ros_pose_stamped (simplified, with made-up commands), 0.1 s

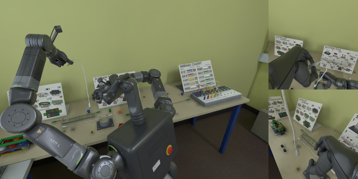R 531 -27 996, 0 56 -83, 100 0 0, 18, tips 17 24 106, 17 70 107, 6 44 74, -10 41 66, -22 39 60. L 529 58 1304, 0 -65 -76, -100 1 0, 1, tips 17 -35 106, 19 -57 108, 7 -45 63, -10 -43 56, -22 -41 51. Base. Camera -246 332 1496, 64 -62 -46, -72 -69 -6
right_pose: {position: {x: 0.5309, y: -0.0268, z: 0.9964}, orientation: {x: -0.676, y: -0.676, z: -0.208, w: 0.208}}
right_gripper: {position: 0.0183}
right_thumb: {thumb_x: 0.0173, thumb_y: 0.0238, thumb_z: 0.1062}
right_index: {index_x: 0.0173, index_y: 0.0705, index_z: 0.1071}
right_middle: {middle_x: 0.0062, middle_y: 0.0438, middle_z: 0.0742}
right_ring: {ring_x: -0.0097, ring_y: 0.0406, ring_z: 0.0659}
right_little: {little_x: -0.0216, little_y: 0.0394, little_z: 0.0597}
left_pose: {position: {x: 0.5293, y: 0.0576, z: 1.3039}, orientation: {x: 0.662, y: -0.666, z: 0.243, w: 0.245}}
left_gripper: {position: 0.0012}
left_thumb: {thumb_x: 0.0174, thumb_y: -0.0346, thumb_z: 0.1060}
left_index: {index_x: 0.0185, index_y: -0.0568, index_z: 0.1075}
left_middle: {middle_x: 0.0066, middle_y: -0.0447, middle_z: 0.0628}
left_ring: {ring_x: -0.0099, ring_y: -0.0427, ring_z: 0.0559}
left_little: {little_x: -0.0218, little_y: -0.0415, little_z: 0.0509}
base: {forward: 0.0000, left: 0.0000, turn_left: 0.000}

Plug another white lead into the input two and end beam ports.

right_pose: {position: {x: 0.5309, y: -0.0269, z: 0.9965}, orientation: {x: -0.676, y: -0.676, z: -0.208, w: 0.208}}
right_thumb: {thumb_x: 0.0173, thumb_y: 0.0236, thumb_z: 0.1062}
right_middle: {middle_x: 0.0062, middle_y: 0.0432, middle_z: 0.0737}
right_ring: {ring_x: -0.0097, ring_y: 0.0406, ring_z: 0.0660}
right_little: {little_x: -0.0215, little_y: 0.0394, little_z: 0.0597}
left_pose: {position: {x: 0.5293, y: 0.0575, z: 1.3029}, orientation: {x: 0.662, y: -0.666, z: 0.243, w: 0.245}}
left_gripper: {position: 0.0000}
left_thumb: {thumb_x: 0.0180, thumb_y: -0.0386, thumb_z: 0.1044}
left_index: {index_x: 0.0196, index_y: -0.0532, index_z: 0.1059}
left_middle: {middle_x: 0.0066, middle_y: -0.0448, middle_z: 0.0628}
left_ring: {ring_x: -0.0100, ring_y: -0.0430, ring_z: 0.0558}
left_little: {little_x: -0.0211, little_y: -0.0407, little_z: 0.0514}
